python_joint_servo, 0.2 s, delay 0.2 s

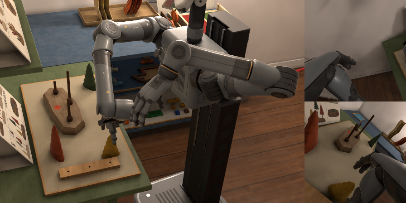R joints 108 15 -103 75 -72 101 -14, 440 51 129, 0 0 -100, -5 -100 0, 83, tips 17 -3 123, 28 96 125, 6 97 124, -13 40 66. L joints 67 130 -29 140 109 -76 59, 416 314 417, 0 0 -100, -96 -28 0, 96, tips 17 13 122, 29 -106 123, 6 -107 125, -18 -107 121. Torso joints 626. Camera 964 1304 1297, -40 -70 -59, -89 46 5
right.servo_j([1.890, 0.258, -1.805, 1.310, -1.263, 1.763, -0.239])
right.gripper.move(0.083)
right.move_thumb(0.017, -0.003, 0.123)
right.move_index(0.028, 0.096, 0.125)
right.move_middle(0.006, 0.097, 0.124)
right.move_ring(-0.013, 0.040, 0.066)
left.servo_j([1.161, 2.262, -0.505, 2.436, 1.903, -1.322, 1.028])
left.gripper.move(0.096)
left.move_thumb(0.017, 0.013, 0.122)
left.move_index(0.029, -0.106, 0.123)
left.move_middle(0.006, -0.107, 0.125)
left.move_ring(-0.018, -0.107, 0.121)
torso.move(0.626)

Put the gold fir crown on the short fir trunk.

right.servo_j([1.846, 0.243, -1.823, 1.279, -1.247, 1.750, -0.174])
right.gripper.move(0.065)
right.move_thumb(0.017, 0.009, 0.123)
right.move_index(0.027, 0.085, 0.125)
right.move_middle(0.006, 0.086, 0.124)
left.servo_j([1.159, 2.260, -0.504, 2.435, 1.902, -1.323, 1.029])
